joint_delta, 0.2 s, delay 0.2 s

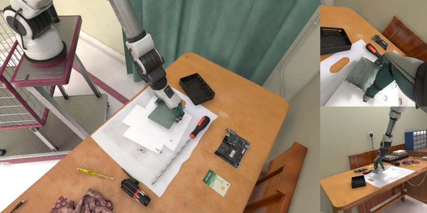R joints 28 39 -5 113 30 -1 -23, 781 -415 64, -10 8 -99, 77 -62 -12, 96, tips 14 -7 125, 21 107 124, 4 106 125, -13 106 122. Camera 665 -855 692, 11 58 -81, 99 -12 5

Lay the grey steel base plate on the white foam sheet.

R571514559504470473483487t499518503i500492503m500495501r500497501
